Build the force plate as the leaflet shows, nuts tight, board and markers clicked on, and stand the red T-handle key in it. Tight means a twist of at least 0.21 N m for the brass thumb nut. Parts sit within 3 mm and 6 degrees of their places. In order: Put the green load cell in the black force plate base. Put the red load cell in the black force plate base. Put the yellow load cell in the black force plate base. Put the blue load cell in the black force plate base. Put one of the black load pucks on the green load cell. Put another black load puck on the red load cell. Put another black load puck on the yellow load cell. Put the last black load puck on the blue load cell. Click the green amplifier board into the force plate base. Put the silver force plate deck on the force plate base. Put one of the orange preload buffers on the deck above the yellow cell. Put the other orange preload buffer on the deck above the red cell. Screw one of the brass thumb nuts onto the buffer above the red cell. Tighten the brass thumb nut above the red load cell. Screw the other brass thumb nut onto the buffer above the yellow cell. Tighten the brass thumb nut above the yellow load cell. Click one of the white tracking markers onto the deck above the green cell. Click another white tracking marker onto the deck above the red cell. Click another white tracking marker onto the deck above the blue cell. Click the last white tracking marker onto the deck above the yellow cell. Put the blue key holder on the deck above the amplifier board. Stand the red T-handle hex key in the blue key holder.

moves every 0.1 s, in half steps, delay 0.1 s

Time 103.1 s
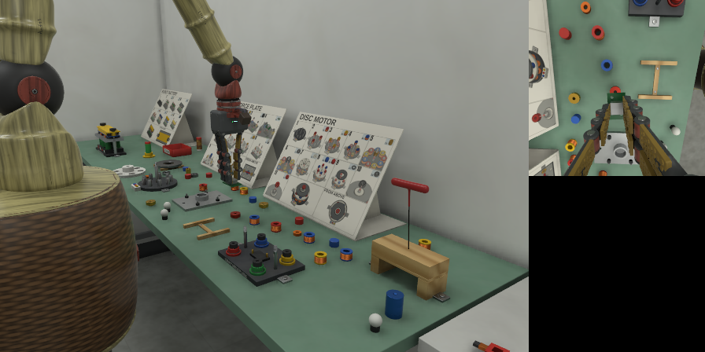C516 R477584529499600501420500440021e427431490

R535492382498504499500
R533496381496504499500
R531500381496504499500
R531504383498504499500
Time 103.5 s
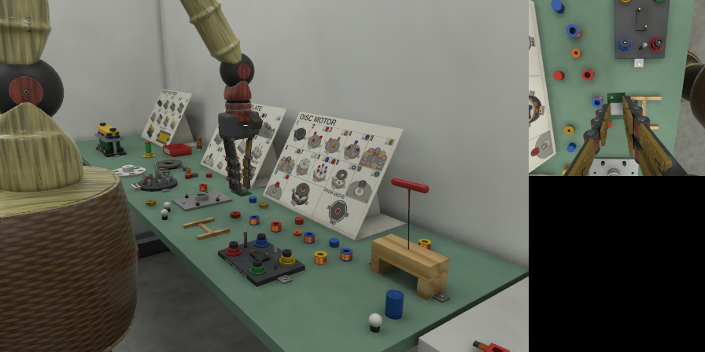C516 R484583505500600501418500442021e429428478

R531506383498504499500
R527514382498504500500
R525522385498504500500
R523534393498504499500
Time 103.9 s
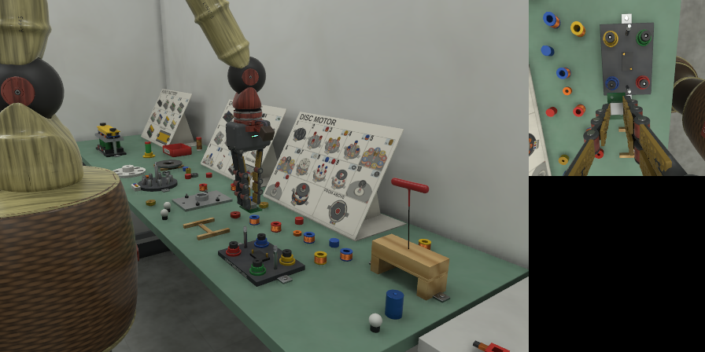C516 R491586482499600502417500445021e433429468

R519542409
R511544436496502499500
R507540463
R502534483
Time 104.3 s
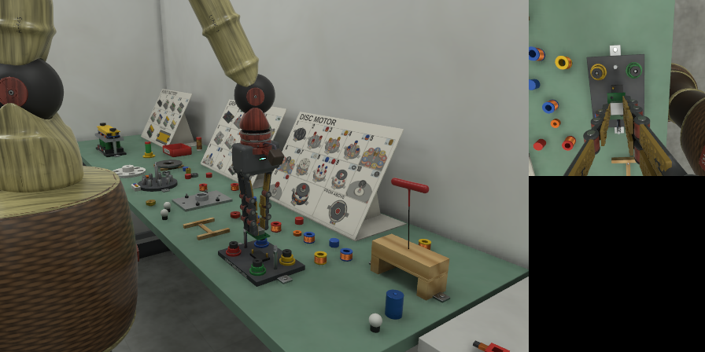C516 R494595465499600501416500446021e441434460

R501526494
R500518498
R500514500
R498508500
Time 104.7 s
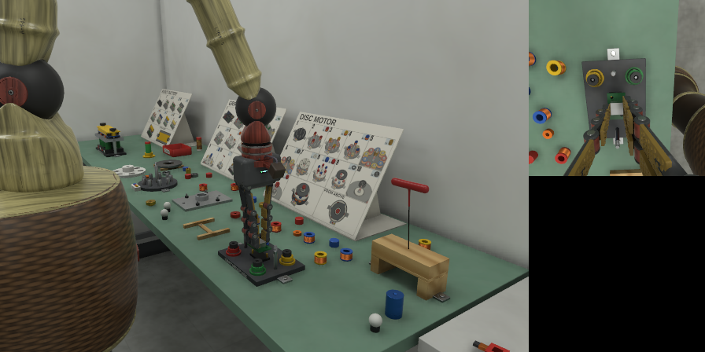C516 R495600464500600500416500446021e445438460

hold
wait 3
R498498500
R499498502
hold
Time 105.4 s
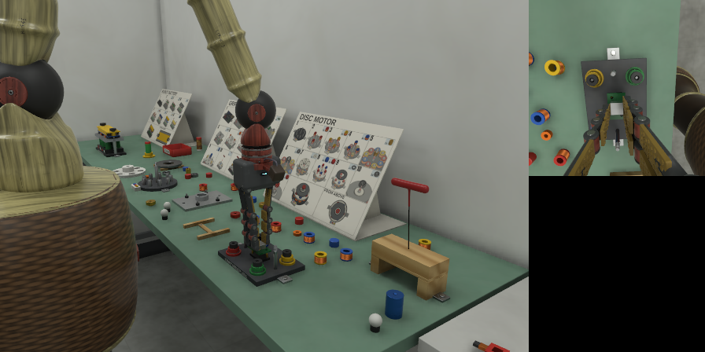C516 R495601464500600500416500446021e446438460

hold
hold
R498500500
R499506502
R499512502
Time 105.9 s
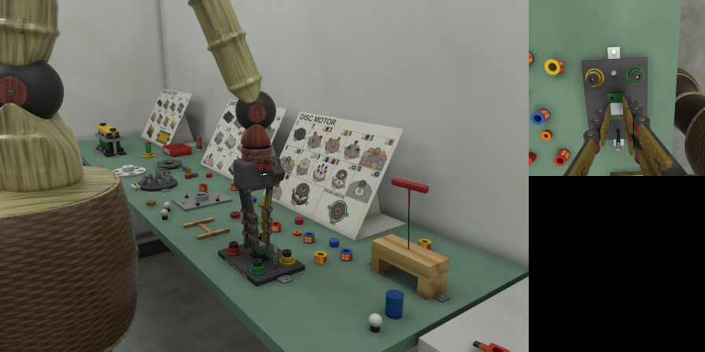C516 R495602464500600500416500446021e447439460

R499514502
R498514500
R496516501
R496514501
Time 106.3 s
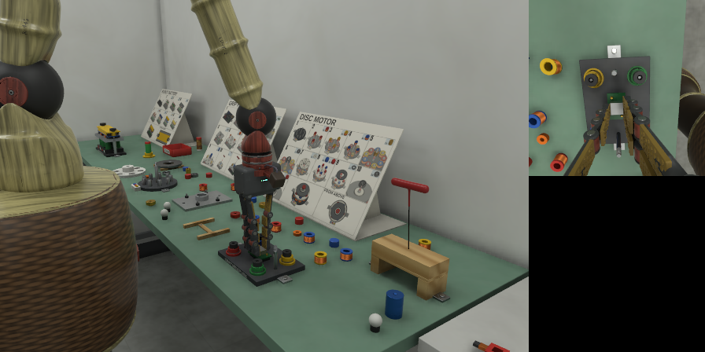C516 R495605465500600500416500446021e449441460

R496516501
hold
hold
R496510501
R496502501
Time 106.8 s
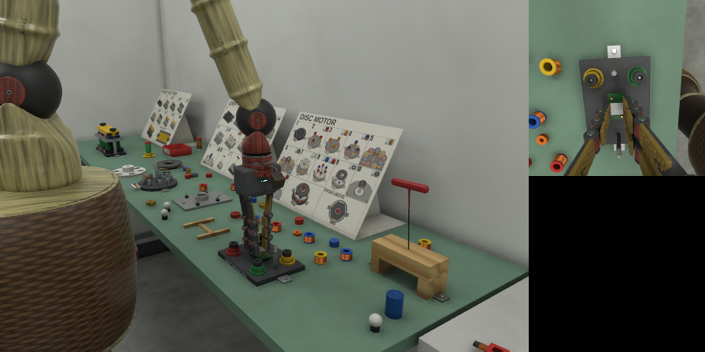C516 R495605465500600500416500446021e450441460

R496498501
R496494501
hold
hold
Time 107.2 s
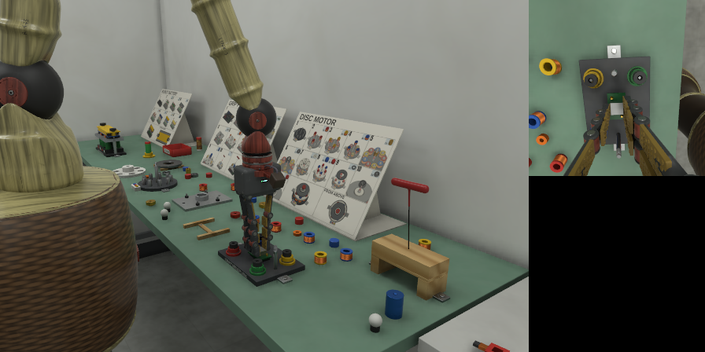C516 R495605465500600500416500446021e449441460

hold
R496494501502500500511
hold
hold
hold
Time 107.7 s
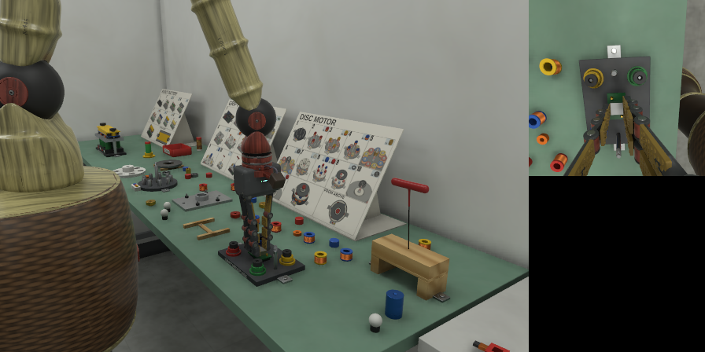C516 R495605465500600500416500446021e449441460

hold
hold
hold
hold
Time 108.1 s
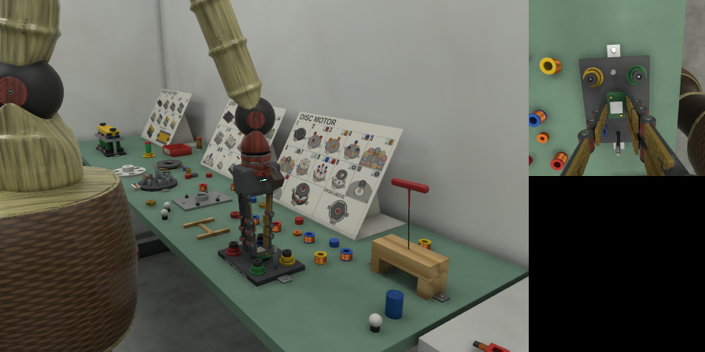C516 R495605465500600500416500446032e448441460

hold
hold
R498486500
R497476503
R487468515500502500500
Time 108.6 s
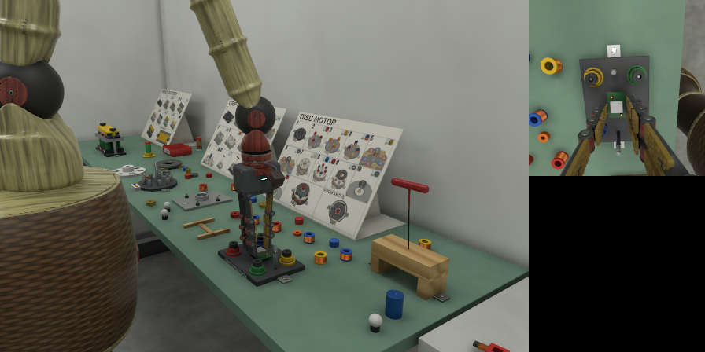C516 R495603465500600501416500446032e448440460

R475468533500504500506
R460470557500508500500
R449474576500512500517
R441482588500514500500
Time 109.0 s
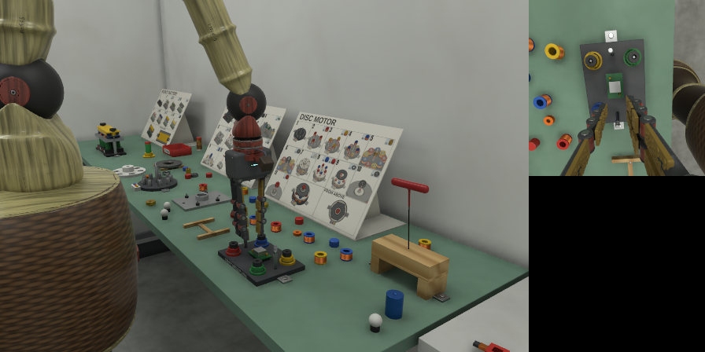C516 R489598473500600500413500450032e442435463

R441486595500514502521
R441490597502516501500
R444492598502516501500
R446494600502516501500
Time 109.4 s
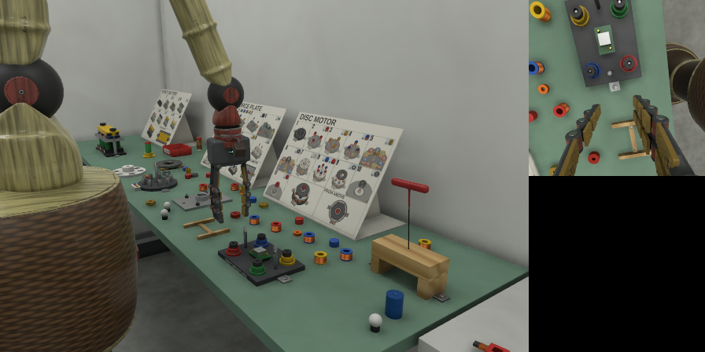C516 R477595493501600499408500460055e434432473

R448496601502514501500
R451498603504514501500
R453498604504516501500
R456498605502516501500
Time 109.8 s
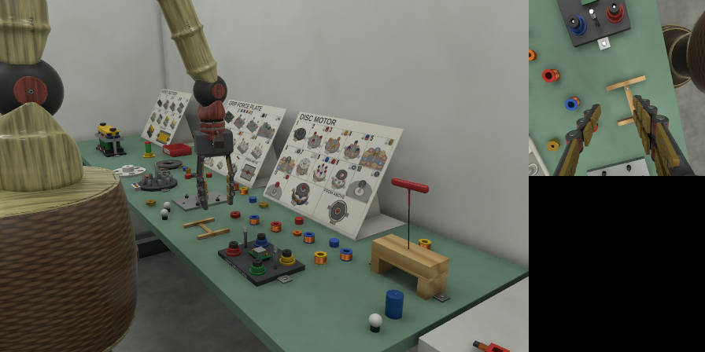C516 R466595514501600499405501470055e427432484

R458500605502516501500
R462502606503514503500
R464504606505514503500
R466506607504516501500
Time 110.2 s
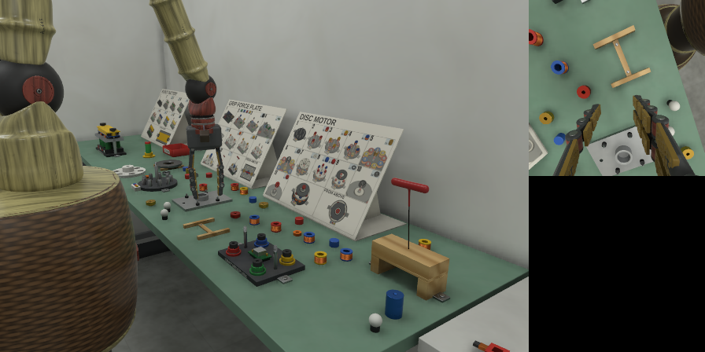C516 R457596536501600499402500480055e423434496

R468508607502516501500
R473508601502514501500
R479510592502512501500
R484512570504510501500
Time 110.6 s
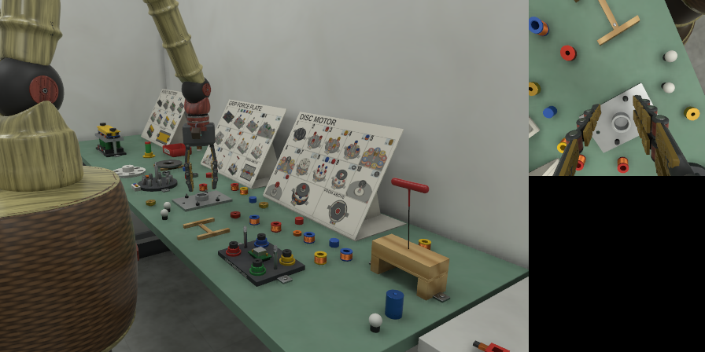C516 R451598557501600499400500491055e421439508

R489512548502508501500
R493510529
R496506517
R498504507
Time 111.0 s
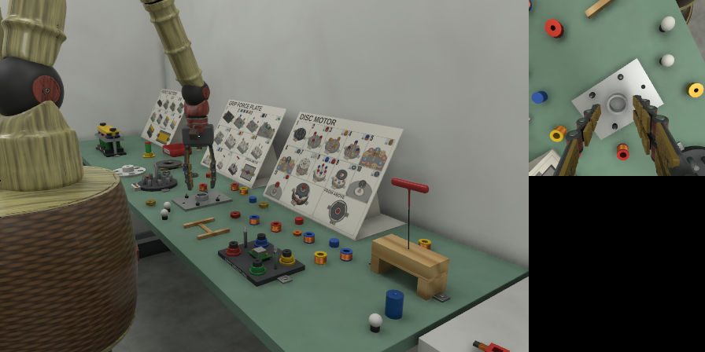C516 R449601567500600499400500495055e420443515

hold
R500496498502500500500
hold
hold
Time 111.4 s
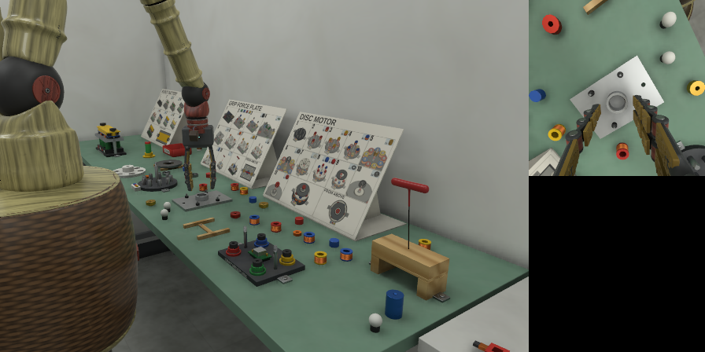C516 R449601568500600500400500495055e420444516

hold
hold
hold
R501496496
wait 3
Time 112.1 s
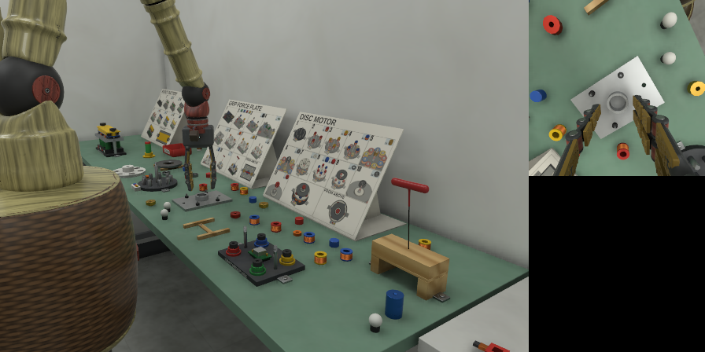C516 R449601567500600500400500495055e420444516

R500502498
R500510498
R497522497
R497530495
R497530495
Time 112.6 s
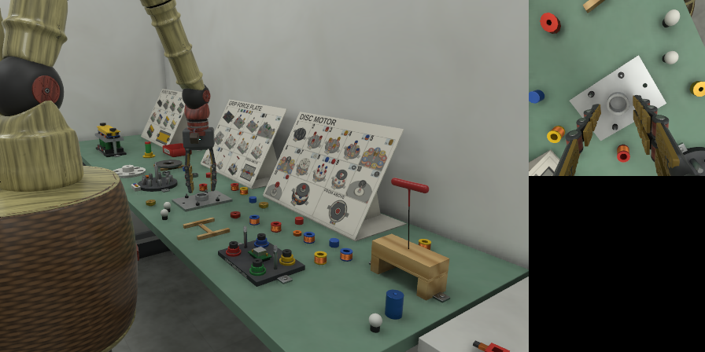C516 R449604567500600500400500495055e421445517

R500522498502502500460
R500510498502502500460
R499502496500500500460
hold
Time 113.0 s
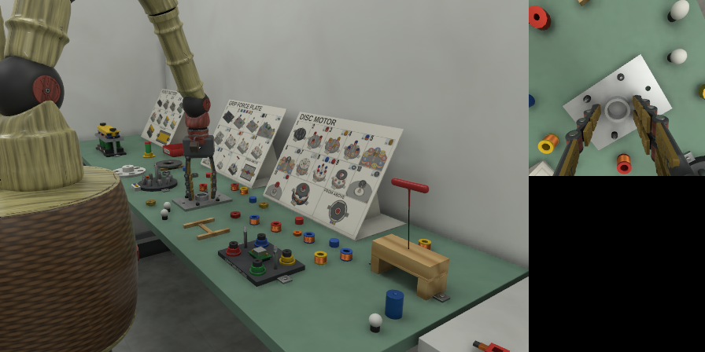C516 R449609567500600500400500496055e422449520

R500496498500500500460
R500496498500500500460
R500496498500500500490
R500496498500500500490
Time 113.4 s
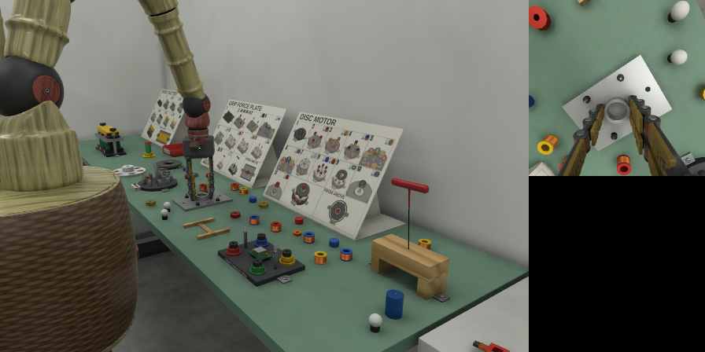C516 R449609567500600500400500496040e423449520

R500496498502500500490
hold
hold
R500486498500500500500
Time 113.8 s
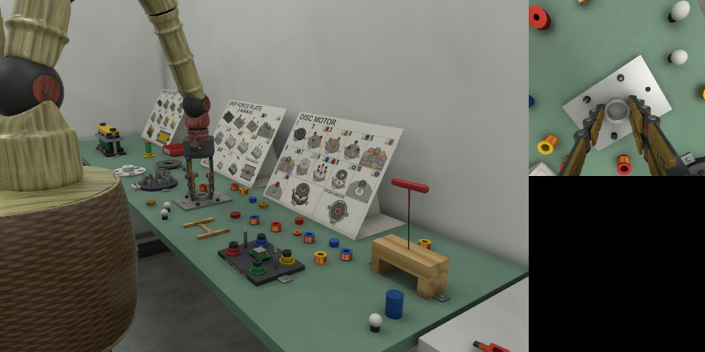C516 R449609567500600500400500496040e423449520

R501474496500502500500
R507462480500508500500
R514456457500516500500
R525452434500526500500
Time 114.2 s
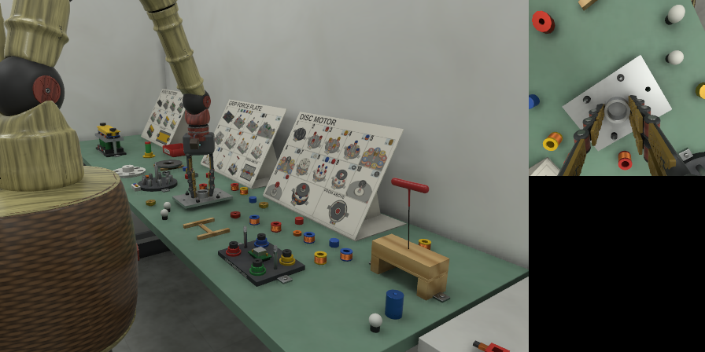C516 R449606566500600500400500498040e422446517

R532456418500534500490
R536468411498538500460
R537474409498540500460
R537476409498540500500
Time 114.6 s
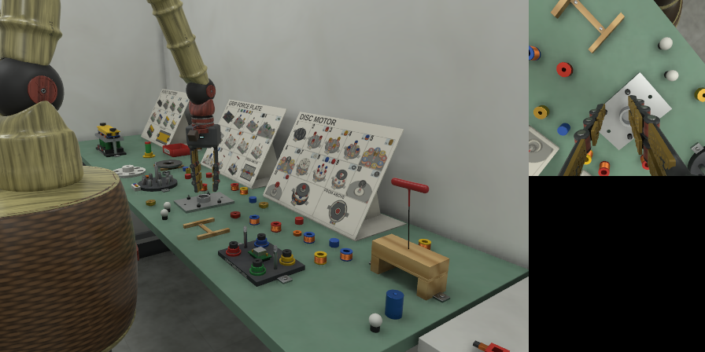C516 R456598551500600501402500520036e423438505

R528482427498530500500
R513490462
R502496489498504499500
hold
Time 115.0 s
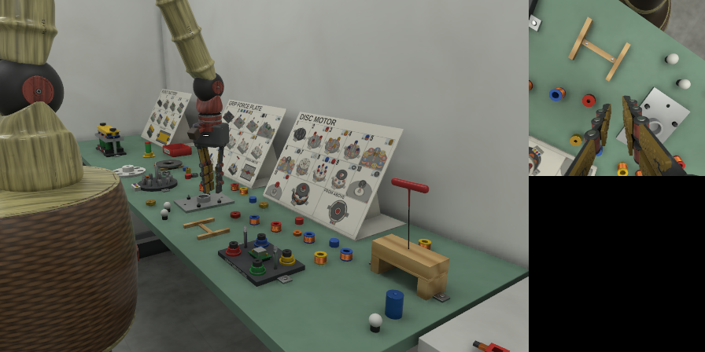C516 R462594537499600501408499540016e425435497

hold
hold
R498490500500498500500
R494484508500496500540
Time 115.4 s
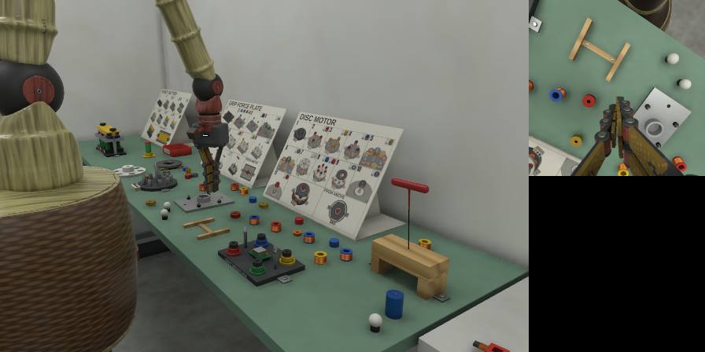C516 R462594537500600500409500540000e425435497

R486484526500490500540
R478492546500484500540
R473506566500476500540
R468518578500472500540
